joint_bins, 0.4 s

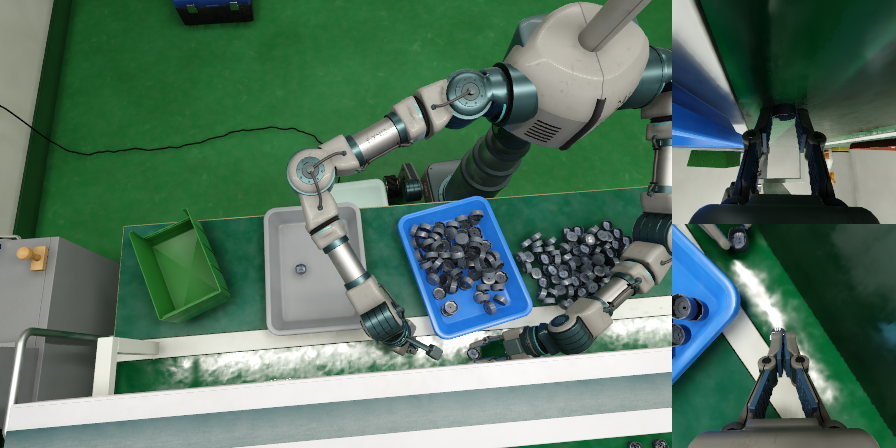R joints 78 76 -86 99 -79 55 -38, 505 -384 59, 27 38 -88, 81 -59 -1, 0. L joints 69 -2 -77 62 79 -52 -30, 544 -214 20, 6 -64 -76, 100 9 0, 27. Torso joints 281. Base. Camera 513 -568 1079, -31 5 -95, 15 99 0

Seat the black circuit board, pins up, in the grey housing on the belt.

136 98 116 128 106 119 166 0 128 128 128 128 128 128 128 56 128 128 128 128
